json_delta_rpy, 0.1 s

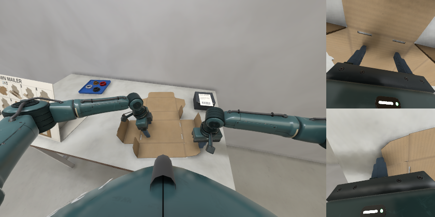R 360 -188 23, 0 -1 -100, -1 100 -1, 0. L 463 81 16, 0 -20 -98, 100 1 0, 79. Base. Head 0 45. Camera 108 -1 529, 71 0 -70, 0 -100 0

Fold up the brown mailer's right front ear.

{"right": {"position": {"x": 0.0, "y": 3.0, "z": 8.2}, "rotation": {"roll": 0.7, "pitch": 0.0, "yaw": -0.2}}}
